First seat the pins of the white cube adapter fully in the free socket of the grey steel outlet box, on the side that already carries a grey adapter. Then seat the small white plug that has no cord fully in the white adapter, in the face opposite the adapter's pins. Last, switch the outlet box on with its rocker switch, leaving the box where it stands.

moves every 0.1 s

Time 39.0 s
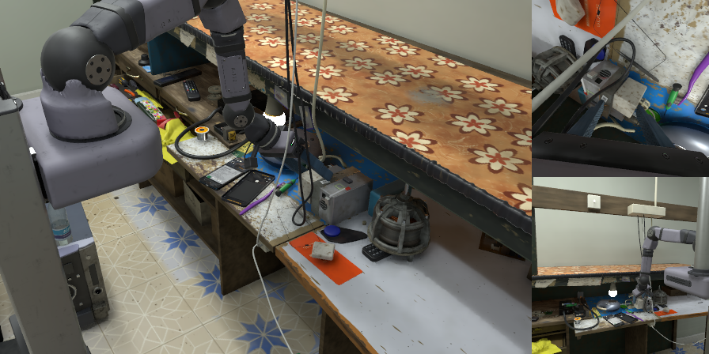C532 R536676526568571519439539569075e476551498

R499512496500507502500
R501512497502511500500
R501512497503511500500
R500512496501503503500
R498513495499495507500
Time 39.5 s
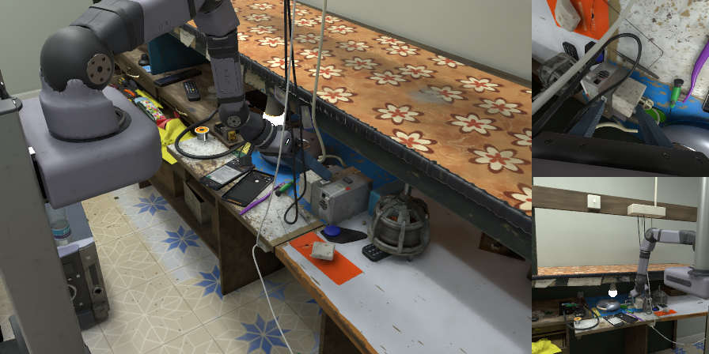C532 R536676526573568511450541576072e473554501

R496513493498491508500
R495513492498491508500
R497512493499498506500
R500512494501506503500
hold
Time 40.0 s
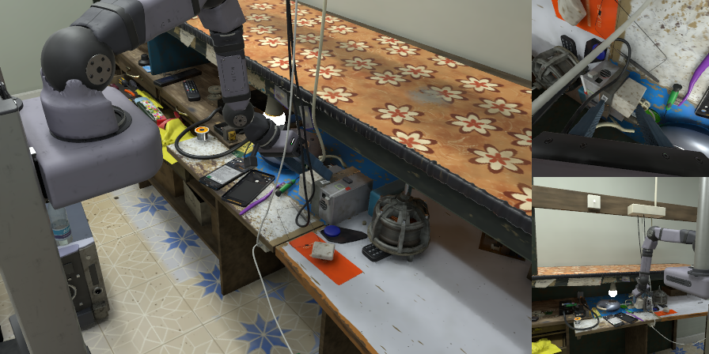C532 R536676526569571517441541570072e475552499

R499512494
hold
hold
hold
hold
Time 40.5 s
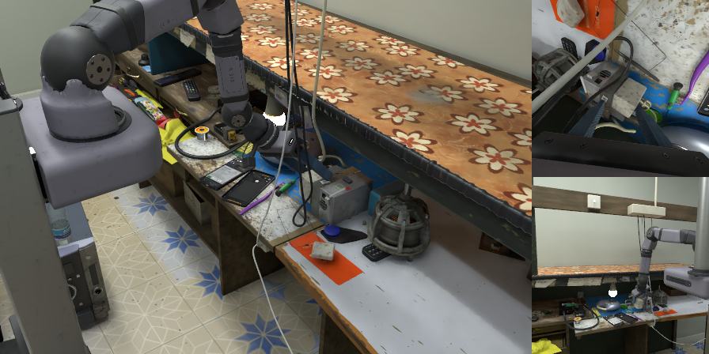C532 R536676526570570515444541572073e475552500

hold
hold
hold
hold
hold
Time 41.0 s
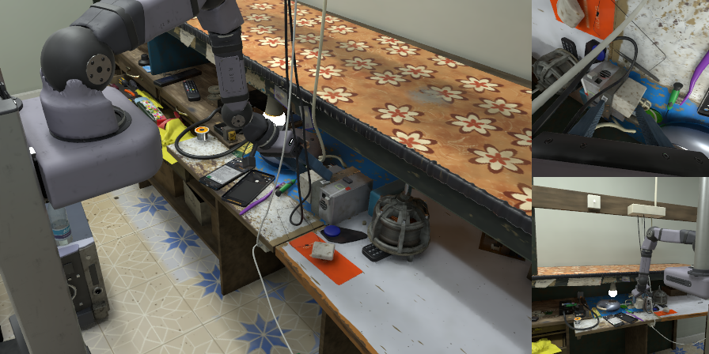C532 R536676526570570515444541572073e475552500

hold
hold
hold
hold
hold
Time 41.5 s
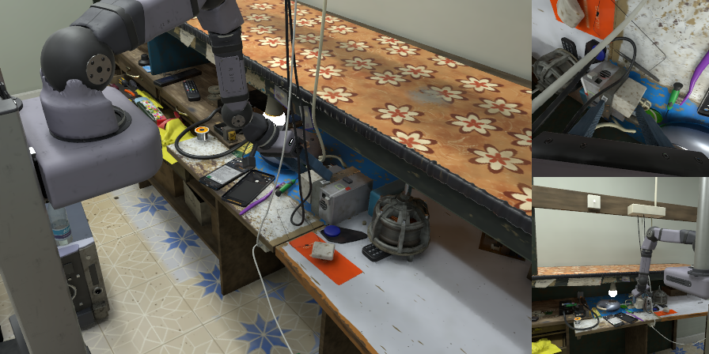C532 R536676526570570515444541572073e475552500

hold
hold
hold
hold
hold
R500513496500505502504
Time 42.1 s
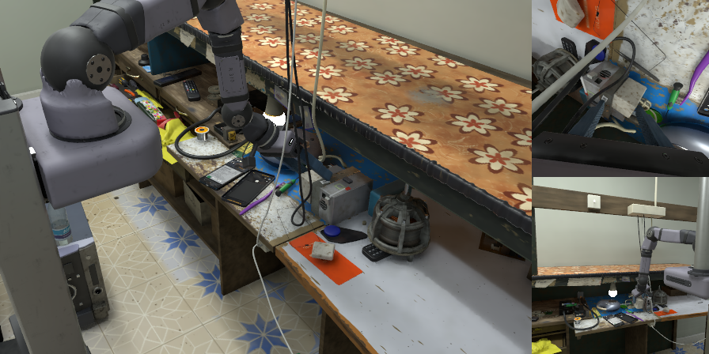C532 R536676526570570515444541572073e475552500

R501513496499508500500
R502514496500508499500
R503513496501506501500
R501513494500499505500
R498513493498492508500
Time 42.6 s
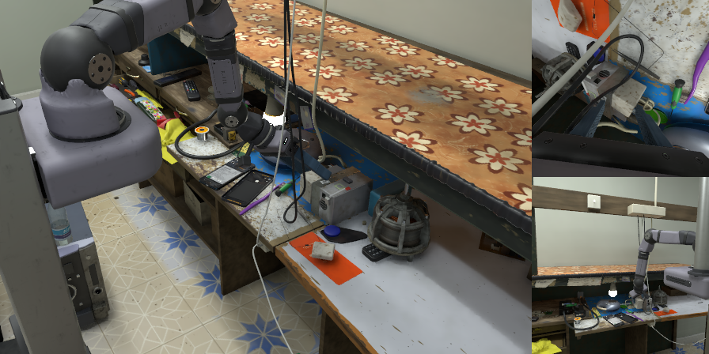C532 R537676526575566508453545576070e472555502

R496513491497488509500
R495513491496489509504
R499513492498499505500
R502513494501509501500
R503513496503513499500
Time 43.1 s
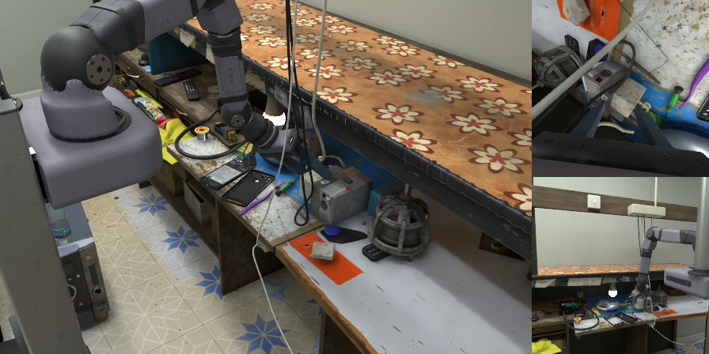C532 R536676526570570514442544568069e474553501

R504513496504512499500
R502513495501503503500
R499513493498494507500
R496514491497490509500
R496513491497490509500
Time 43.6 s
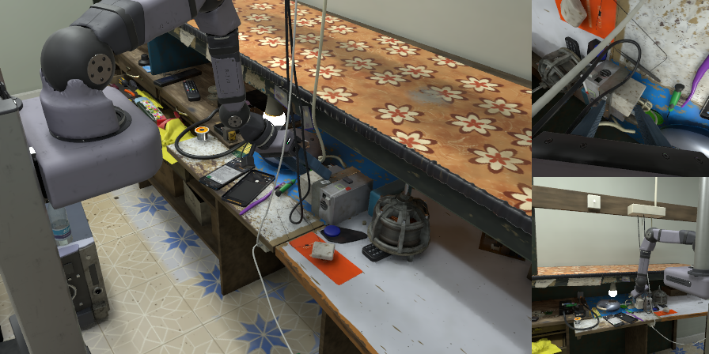C532 R536676526572569513444545569067e474553501

R498513492499499506500
R501513494501508502500
R502513496502511500500
R503513496503509500500
R502513495501502503500
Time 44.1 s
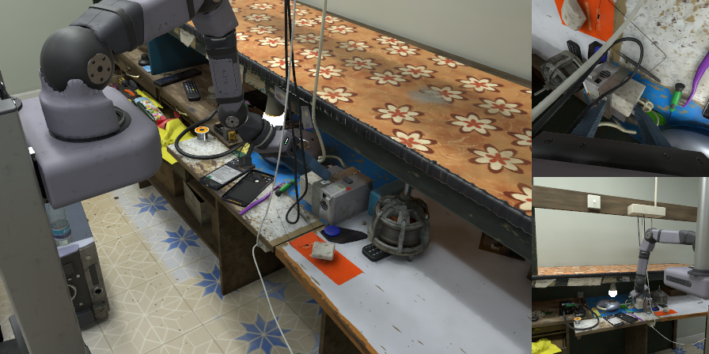C532 R536676526574566509450546574067e472555502

R500513494500496506500
R499513493500496506500
hold
R498513494499501505500
hold
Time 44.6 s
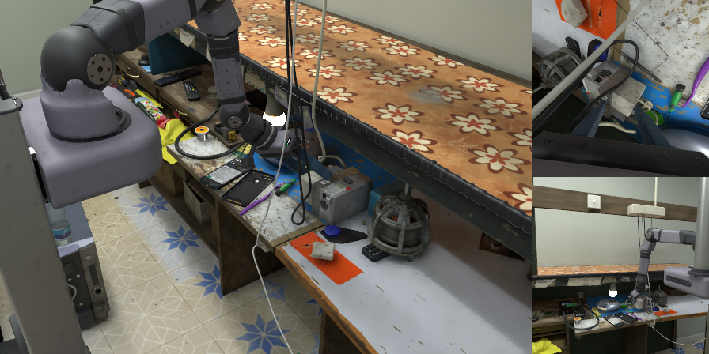C532 R536676526573568512446545571067e473554501

hold
hold
hold
hold
hold
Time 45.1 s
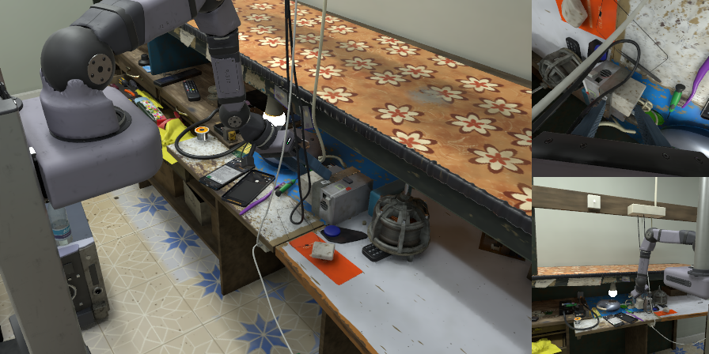C532 R536676526573568512446546571067e473554501

R497513493498496506504
R496514492496492507500
R497513491497494507500
hold
R501513494500505503500
